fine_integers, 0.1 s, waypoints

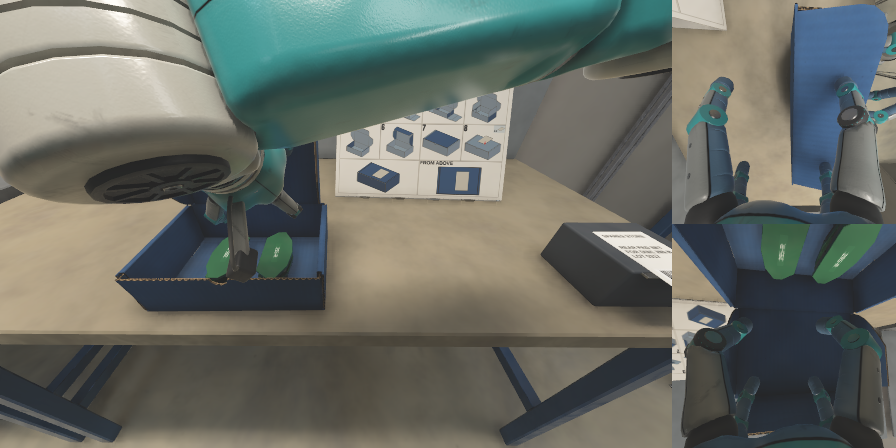R 430 99 965, 82 14 -55, 27 76 59, 90, tips 0 -52 123, 52 0 123, 0 52 123, -52 0 123. L 538 142 1057, -1 -1 -100, -71 -70 1, 126, tips 0 73 123, 73 0 123, 0 -73 123, -75 0 122. Base. Head 0 36. Camera 164 0 1089, 81 0 -59, 0 -100 0
42966,9934,96539,6834,20989,5461,9020,0,-5187,12345,5204,0,12282,0,5173,12298,-5172,0,12293,53839,14213,105727,28850,-12129,-26,12610,0,7330,12313,7287,0,12273,0,-7274,12281,-7450,0,12237,0,0,0,5,6286

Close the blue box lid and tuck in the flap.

40512,8986,95817,6687,23156,4624,8962,0,-5181,12348,5342,0,12265,0,5193,12289,-5198,0,12276,53935,14250,105422,28871,-12247,104,12610,0,6930,12413,7278,0,12279,0,-7265,12288,-7033,0,12328,6,0,0,5,6318
